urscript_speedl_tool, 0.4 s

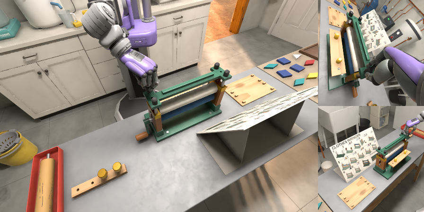R -61 331 375, 0 100 -8, 94 -3 -34, 12, tips 14 31 122, 23 57 122, 5 59 123, -8 29 65, -17 31 57. Base. Camera 586, -6 76 65, 100 7 0

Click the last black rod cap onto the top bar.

speedl(in_tool([0.000, 0.000, 0.011, 0.00, 0.00, 0.00]), a=5)
rq_move(255)
set_thumb([0.000, 0.000, 0.000])
set_index([0.000, 0.000, 0.000])
set_middle([0.000, 0.000, 0.000])
set_ring([0.000, 0.000, 0.000])
set_little([0.000, 0.000, 0.000])
set_base([0.000, 0.000, 0.000])
